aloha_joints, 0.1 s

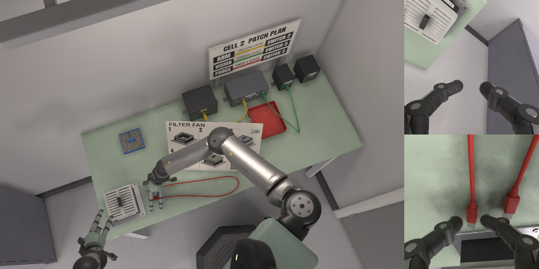R joints 81 9 -124 71 -33 -2 9, 604 13 33, 20 28 -94, -84 55 -2, 21, tips 0 -20 145, 23 100 131, 0 19 147, -23 103 129. L joints 107 63 -109 121 -66 -22 64, 573 304 304, 52 1 -85, -14 99 -7, 20, tips 0 19 144, 23 -98 133, 0 -18 147, -23 -98 133. Torso joints 869. Base. Camera 190 35 1620, 24 -23 -94, -74 -67 -3
[1.875, 1.094, -1.899, 2.114, -1.157, -0.381, 1.120, 0.16, 0.000, 0.019, 0.144, 0.023, -0.098, 0.133, 0.000, -0.018, 0.147, -0.023, -0.098, 0.133, 1.414, 0.161, -2.168, 1.241, -0.584, -0.033, 0.149, 0.17, 0.000, -0.020, 0.145, 0.023, 0.100, 0.131, 0.000, 0.019, 0.147, -0.023, 0.103, 0.129, 0.869, 0.000, 0.000, 0.000]

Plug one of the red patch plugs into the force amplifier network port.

[1.876, 1.095, -1.899, 2.114, -1.157, -0.382, 1.119, 0.16, 0.000, 0.020, 0.145, 0.023, -0.102, 0.129, 0.000, -0.018, 0.146, -0.023, -0.103, 0.129, 1.388, 0.148, -2.174, 1.207, -0.570, -0.031, 0.136, 0.17, 0.000, -0.021, 0.145, 0.023, 0.103, 0.129, 0.000, 0.019, 0.147, -0.023, 0.103, 0.129, 0.869, 0.000, 0.000, 0.000]
